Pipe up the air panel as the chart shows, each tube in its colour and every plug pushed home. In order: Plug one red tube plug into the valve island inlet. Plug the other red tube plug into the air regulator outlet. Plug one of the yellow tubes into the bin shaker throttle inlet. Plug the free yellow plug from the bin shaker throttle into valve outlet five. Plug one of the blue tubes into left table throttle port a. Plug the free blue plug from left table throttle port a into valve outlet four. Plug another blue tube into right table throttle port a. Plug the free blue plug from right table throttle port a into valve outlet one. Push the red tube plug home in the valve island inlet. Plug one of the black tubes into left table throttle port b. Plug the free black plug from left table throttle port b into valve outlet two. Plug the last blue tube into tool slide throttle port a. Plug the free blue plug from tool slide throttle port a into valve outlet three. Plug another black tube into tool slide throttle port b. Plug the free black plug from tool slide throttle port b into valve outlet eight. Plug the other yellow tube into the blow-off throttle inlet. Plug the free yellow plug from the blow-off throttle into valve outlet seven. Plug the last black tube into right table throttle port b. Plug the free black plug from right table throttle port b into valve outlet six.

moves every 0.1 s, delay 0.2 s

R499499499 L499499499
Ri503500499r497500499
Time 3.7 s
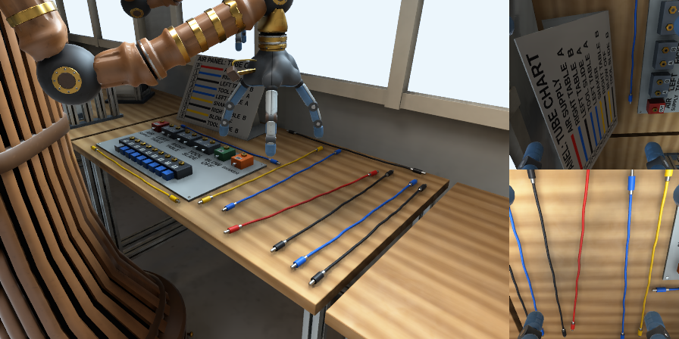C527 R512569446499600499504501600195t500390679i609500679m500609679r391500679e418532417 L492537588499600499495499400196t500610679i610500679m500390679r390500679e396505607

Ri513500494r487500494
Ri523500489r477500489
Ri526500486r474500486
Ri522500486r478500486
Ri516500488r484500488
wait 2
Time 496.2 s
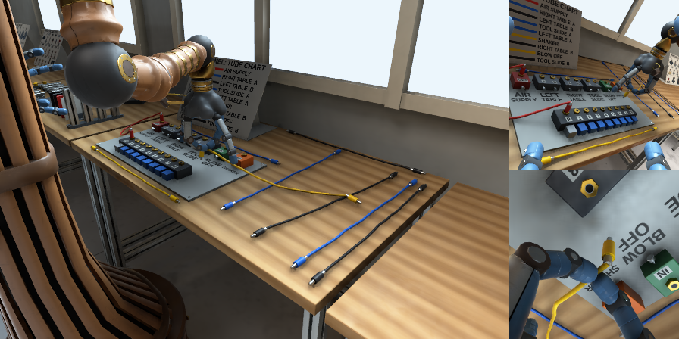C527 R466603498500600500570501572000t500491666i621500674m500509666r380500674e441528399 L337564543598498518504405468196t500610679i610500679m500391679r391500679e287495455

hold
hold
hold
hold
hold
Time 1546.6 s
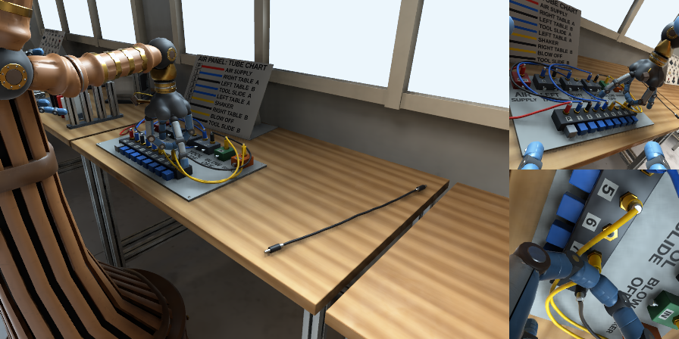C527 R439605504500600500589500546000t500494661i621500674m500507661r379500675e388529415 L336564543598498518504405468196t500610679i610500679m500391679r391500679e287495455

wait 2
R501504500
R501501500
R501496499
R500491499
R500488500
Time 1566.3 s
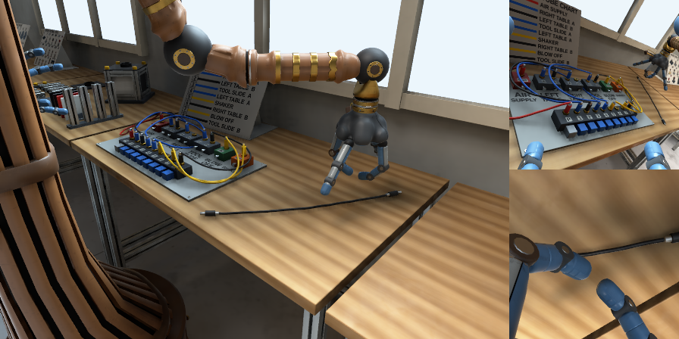C527 R569606460499600501572501430016t500482663i646500658m500518663r354500657e465527460 L337564543598498518504405468196t500610679i610500679m500391679r391500679e287495455

R515504502500510500500
R515506503500510499500
R514507502500511499500
R515508503500511499500
R514509503499510499500
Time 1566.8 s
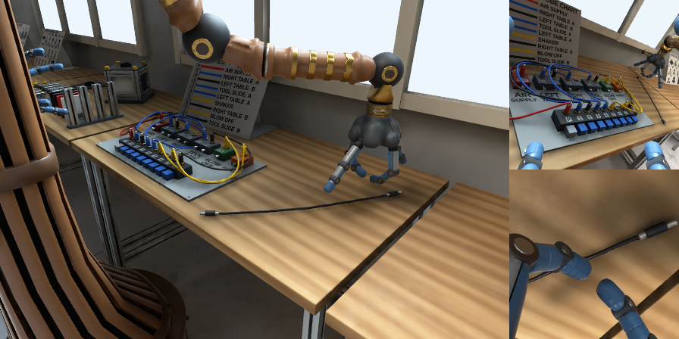C527 R578609462500600501555501417016t500482663i646500658m500518663r354500657e476522464 L337564543598498518504405468196t500610679i610500679m500391679r391500679e287495455

R514509502500510499500
R513509502500510499500
R512509502500510499500
R508507502500508499500
R505504501500506499500
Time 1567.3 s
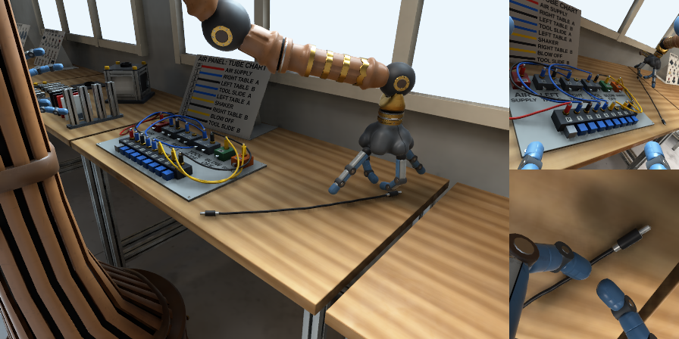C527 R586615463500600501537501407016t500482663i646500658m500518663r354500657e487514465 L337564543598498518504405468196t500610679i610500679m500391679r391500679e287495455

R502501501
R500499500
R499499500500500500500
hold
hold
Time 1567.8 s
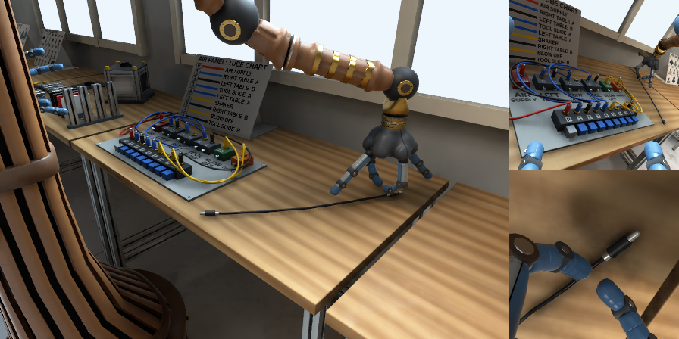C527 R589617463500600501530501405016t500482663i646500658m500518663r354500657e491511464 L337564543598498518504405468196t500610679i610500679m500391679r391500679e287495455

hold
hold
R498498499
hold
R498498500
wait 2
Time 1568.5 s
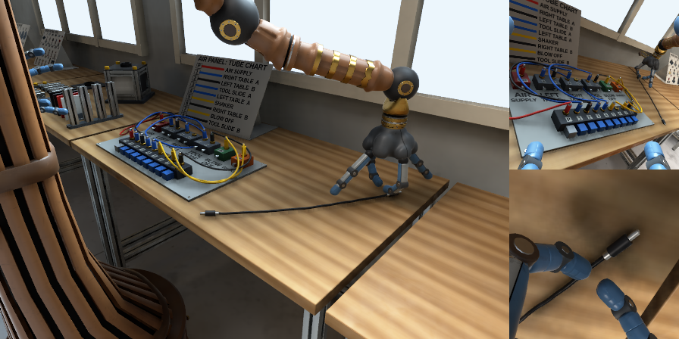C527 R589617463500600501530501405016t500482663i646500658m500518663r354500657e491511464 L337564543598498518504405468196t500610679i610500679m500391679r391500679e287495455

hold
R499501499
R498504498
R498506498
R498506499
R498505499
R498505500
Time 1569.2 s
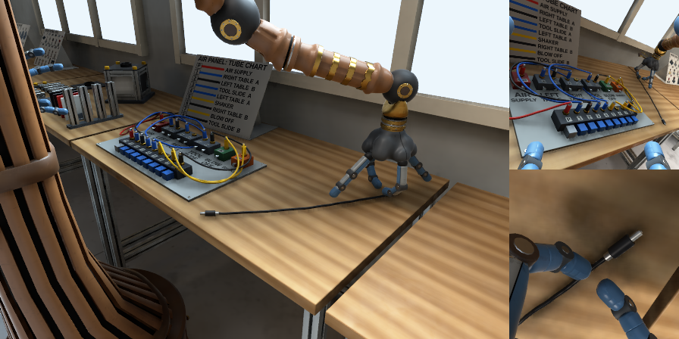C527 R588619463500600501530501405016t500482663i646500658m500518663r354500657e492511463 L337564543598498518504405468196t500610679i610500679m500391679r391500679e287495455

R499505500
R499504500
R499503500
R499502500
R499502500
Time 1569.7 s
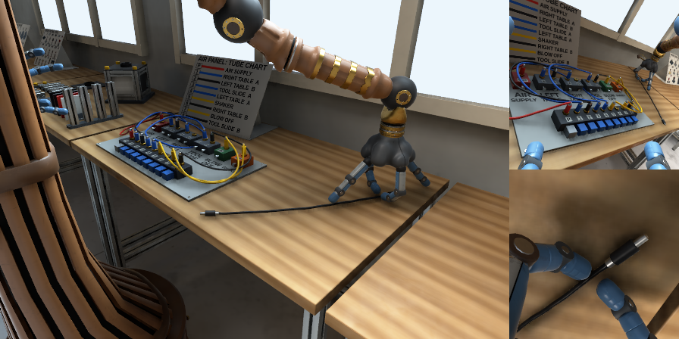C527 R588623463500600501530501405016t500482663i646500658m500518663r354500657e494510462 L337564543598498518504405468196t500610679i610500679m500391679r391500679e287495455

hold
hold
R498499500
hold
hold
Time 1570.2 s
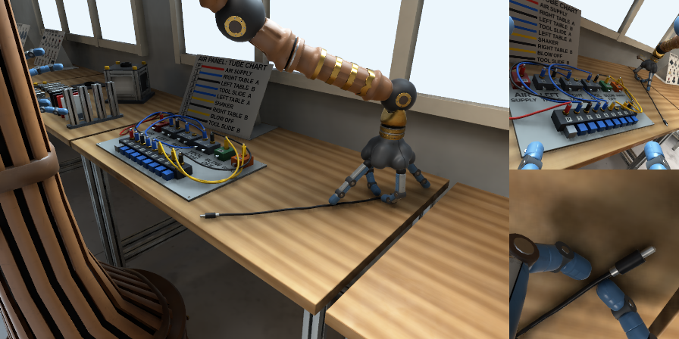C527 R588624462500600501530501405016t500482663i646500658m500518663r354500657e495509461 L337564543598498518504405468196t500610679i610500679m500391679r391500679e287495455

hold
hold
hold
hold
hold
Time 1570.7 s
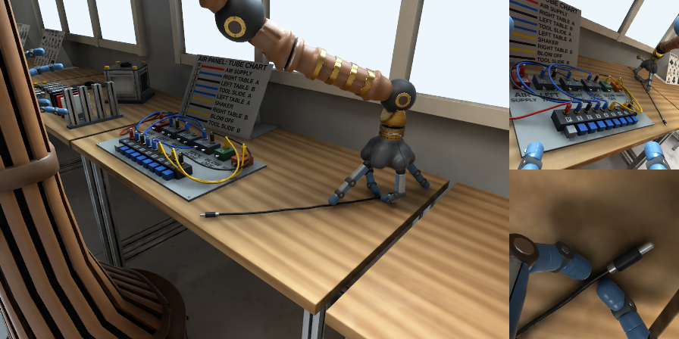C527 R588624462500600501530501405016t500482663i646500658m500518663r354500657e495509461 L337564543598498518504405468196t500610679i610500679m500391679r391500679e287495455

hold
hold
hold
Rt500501500m500499500
Rt500505500m500495500
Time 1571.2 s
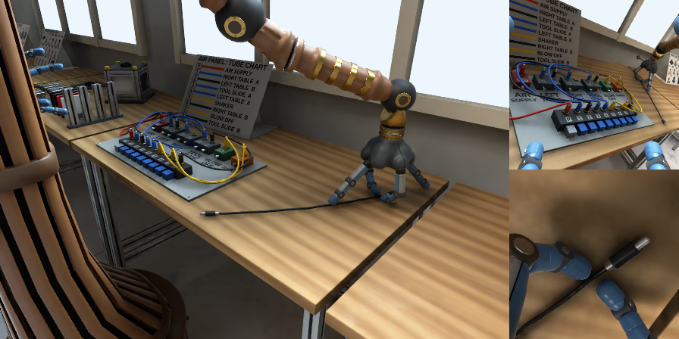C527 R588624462500600501530501405016t500482663i646500658m500518663r354500657e495509461 L337564543598498518504405468196t500610679i610500679m500391679r391500679e287495455

hold
Rt500505500m500495500
Rt500505500m500494500
Rt500505500m500495500
Rt500505500m500494500
Rt500506499m500493500
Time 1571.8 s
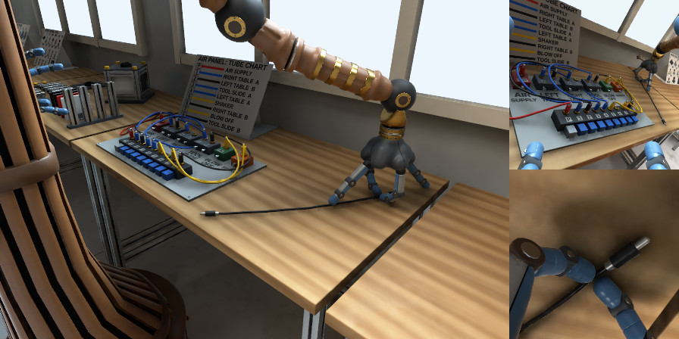C527 R588624462500600501530501405004t500488663i646500658m500512663r354500657e495509461 L337564543598498518504405468196t500610679i610500679m500391679r391500679e287495455

Rt500502498m500497498
Rt500505496i498500501m500493495r503500503
Rt500507495i494500505m500491493r507500506
Ri492500507r507500506
Rt500506496i492500506r508500506
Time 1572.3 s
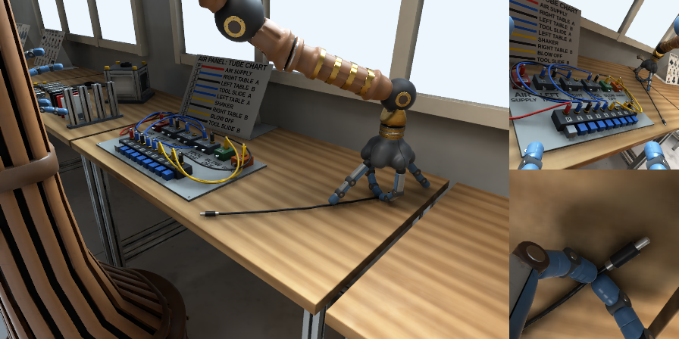C527 R588624462500600501530501405000t500490665i645500658m500510665r354500658e495509461 L337564543598498518504405468196t500610679i610500679m500391679r391500679e287495455

Ri492500506r508500506
Ri493500505
R499498500i492500505r508500506
R499497500i492500505
R499494500i492500505r508500506
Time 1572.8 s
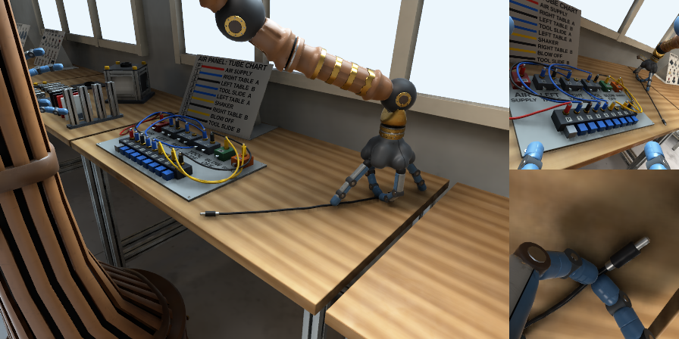C527 R588624462500600501530501405000t500492665i636500666m500510665r359500662e495509461 L337564543598498518504405468196t500610679i610500679m500391679r391500679e287495455

R499490499i492500505r508500506
R499487499i492500504r508500505
R499485500r506500504
R499483500i496500502
R499482499r504500502
